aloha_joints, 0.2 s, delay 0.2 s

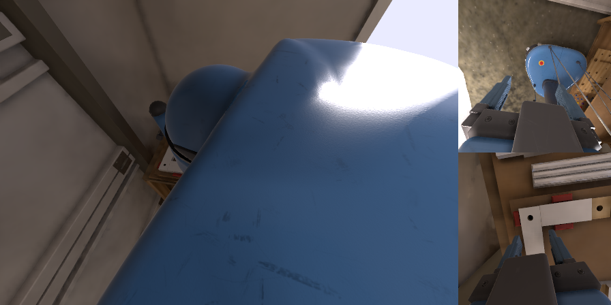R joints 43 22 93 -10 -104 40, 429 -598 877, 1 -25 -97, -100 -6 0, 57. L joints 3 -44 141 0 -97 -2, 174 220 805, 0 0 -100, 0 -100 0, 94. Torso joints 648. Base. Head -80 56. Camera 43 -69 1562, 10 -55 -83, -98 -18 0
[0.046, -0.770, 2.463, 0.001, -1.691, -0.044, 1.00, 0.756, 0.392, 1.620, -0.180, -1.821, 0.690, 0.61, 0.648, 0.000, 0.000, 0.000, -1.394, 0.978]

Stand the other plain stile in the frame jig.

[0.049, -0.770, 2.463, 0.002, -1.692, -0.046, 1.00, 0.886, 0.441, 1.602, -0.073, -1.851, 0.326, 0.61, 0.648, 0.000, 0.000, 0.000, -1.392, 0.978]
